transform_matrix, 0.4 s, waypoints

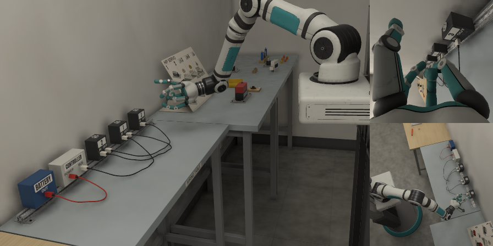R 715 -234 157, 86 48 -16, -43 52 -74, 72, tips 0 -91 146, -14 4 122, 12 16 146, 13 -17 92, -19 -6 147. Base. Camera 179 1300 610, 27 -91 -33, -96 -26 -7
matrix: 0.276 -0.427 0.861 0.715 -0.703 0.521 0.484 -0.234 -0.656 -0.739 -0.156 0.157; gripper: 0.072; thumb: 0.000 -0.091 0.146; index: -0.014 0.004 0.122; middle: 0.012 0.016 0.146; ring: 0.013 -0.017 0.092; little: -0.019 -0.006 0.147
base: 0.000 0.000 0.000

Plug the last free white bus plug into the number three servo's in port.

matrix: 0.281 -0.430 0.858 0.707 -0.700 0.520 0.490 -0.231 -0.657 -0.738 -0.155 0.172; index: -0.016 0.005 0.119; ring: 0.013 -0.017 0.093; little: -0.019 -0.006 0.146
